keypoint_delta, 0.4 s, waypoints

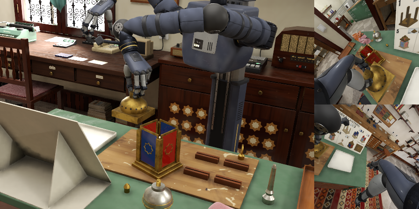R -209 278 1436, 0 100 0, -69 0 -72, 96, tips 15 -12 123, 21 106 124, 4 106 125, -13 107 122, -28 104 102. L -60 421 1163, 0 100 0, -58 0 82, 24, tips 16 -27 124, 24 -66 125, 6 -66 125, -10 -41 57, -21 -40 52. Base. Camera 1433, 2 37 93, 100 -4 0

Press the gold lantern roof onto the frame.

R500500500500500500500500501 L540452434511501491489501511t502481494i499510498m500508497r500499500l500499499 B500500500
